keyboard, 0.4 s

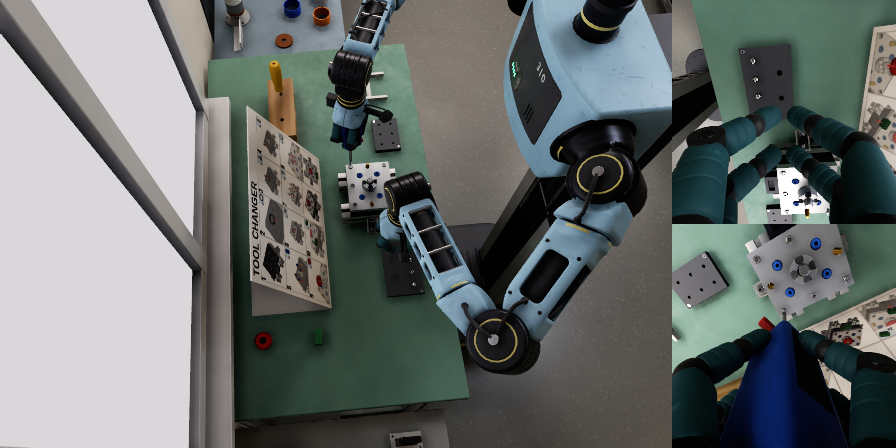R 9 1033 689, -1 100 1, -37 1 -93, 18, tips 20 -16 129, 19 18 130, -19 16 130, -19 -17 130. L 107 1073 441, 0 100 -1, -100 0 -1, 3, tips 19 10 131, 19 -10 131, -19 -9 131, -19 10 131. Base. Camera 2106, -2 91 41, 100 2 0

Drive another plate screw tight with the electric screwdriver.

R> d1 r1 x15
